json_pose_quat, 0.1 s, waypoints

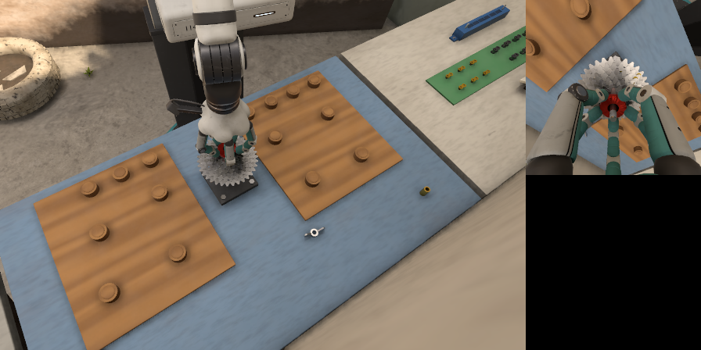R 453 -51 147, 0 0 -100, -18 98 0, 36, tips 0 -26 146, 24 -8 147, 15 21 147, -15 21 146, -25 -8 146. Base. Camera 850 -139 770, -43 20 -88, 33 94 5
{"arm": {"position": [0.453, -0.051, 0.147], "rotation": [0.001, 0.093, -0.996, 0.000], "gripper": 0.036, "thumb": [0.000, -0.026, 0.146], "index": [0.024, -0.008, 0.147], "middle": [0.015, 0.021, 0.147], "ring": [-0.015, 0.021, 0.146], "little": [-0.025, -0.008, 0.146]}, "base": [0.000, 0.000, 0.000]}

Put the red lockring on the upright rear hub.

{"arm": {"position": [0.453, -0.052, 0.148], "rotation": [0.001, -0.237, -0.971, 0.001], "gripper": 0.021, "thumb": [0.000, -0.012, 0.140], "index": [0.006, -0.002, 0.137], "middle": [0.004, 0.006, 0.138], "ring": [-0.004, 0.006, 0.137], "little": [-0.008, -0.002, 0.138]}, "base": [-0.001, 0.000, 0.000]}
